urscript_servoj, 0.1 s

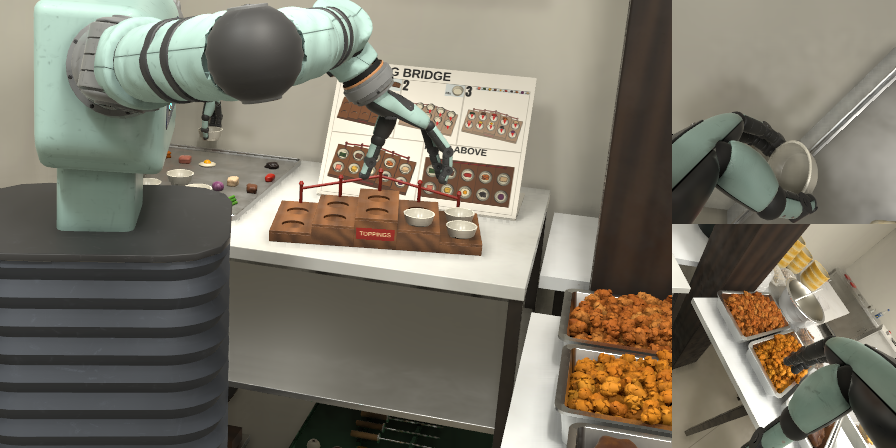R joints 82 84 -67 141 -142 92 -126, 389 -209 284, 0 0 -100, 100 0 0, 81, tips 13 -10 103, 18 89 104, 3 89 105. L joints -14 47 64 61 52 -72 25, 104 837 66, 0 0 -100, -32 -95 0, 46, tips 13 -10 104, 18 -69 105, 3 -69 105. Torso joints 325. Base. Camera 188 -1416 641, 9 94 -33, 100 -8 4
servoj([1.4264, 1.4610, -1.1699, 2.4630, -2.4859, 1.6090, -2.1992]) # right
rq_move(0) # right
set_thumb([0.013, -0.010, 0.103]) # right
set_index([0.018, 0.089, 0.104]) # right
set_middle([0.003, 0.089, 0.105]) # right
servoj([-0.2398, 0.8259, 1.1108, 1.0694, 0.9092, -1.2638, 0.4299]) # left
rq_move(109) # left
set_thumb([0.013, -0.010, 0.104]) # left
set_index([0.018, -0.069, 0.105]) # left
set_middle([0.003, -0.069, 0.105]) # left
set_torso([0.325])
set_base([0.000, 0.000, 0.0000])

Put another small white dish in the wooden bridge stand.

servoj([1.4258, 1.4615, -1.1697, 2.4627, -2.4856, 1.6079, -2.1993]) # right
servoj([-0.2503, 0.8011, 1.1108, 1.2190, 0.9314, -1.3906, 0.5317]) # left
rq_move(156) # left
set_thumb([0.013, -0.020, 0.103]) # left
set_index([0.018, -0.062, 0.104]) # left
set_middle([0.003, -0.063, 0.104]) # left
set_base([0.000, 0.000, -0.0005])
